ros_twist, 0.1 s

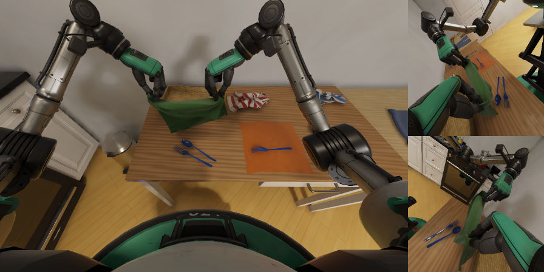R 458 -41 1090, -9 3 -100, 4 100 3, 0, tips 15 38 125, 24 48 125, 6 49 126, -10 42 57, -22 41 52. L 459 156 1088, -8 -1 -100, 0 100 -1, 0, tips 15 -37 126, 23 -47 125, 7 -48 126, -10 -43 56, -22 -42 51. Base. Head 0 52. Camera 95 0 1376, 58 0 -82, 0 -100 0

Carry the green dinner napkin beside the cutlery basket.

right_twist: {linear: {x: 0.000, y: 0.000, z: 0.000}, angular: {x: 0.00, y: 0.00, z: 0.00}}
right_gripper: {position: 0.000}
right_thumb: {thumb_x: 0.000, thumb_y: 0.000, thumb_z: 0.000}
right_index: {index_x: 0.000, index_y: 0.000, index_z: 0.000}
right_middle: {middle_x: 0.000, middle_y: 0.000, middle_z: 0.000}
right_ring: {ring_x: 0.000, ring_y: 0.000, ring_z: 0.000}
right_little: {little_x: 0.000, little_y: 0.000, little_z: 0.000}
left_twist: {linear: {x: -0.005, y: -0.002, z: 0.004}, angular: {x: 0.00, y: 0.00, z: 0.00}}
left_gripper: {position: 0.000}
left_thumb: {thumb_x: 0.000, thumb_y: 0.000, thumb_z: 0.000}
left_index: {index_x: 0.000, index_y: 0.000, index_z: 0.000}
left_middle: {middle_x: 0.000, middle_y: 0.000, middle_z: 0.000}
left_ring: {ring_x: 0.000, ring_y: 0.000, ring_z: 0.000}
left_little: {little_x: 0.000, little_y: 0.000, little_z: 0.000}
cmd_vel: {linear: {x: 0.000, y: 0.000}, angular: {z: 0.00}}
head: {pan: 0.00, tilt: 0.00}
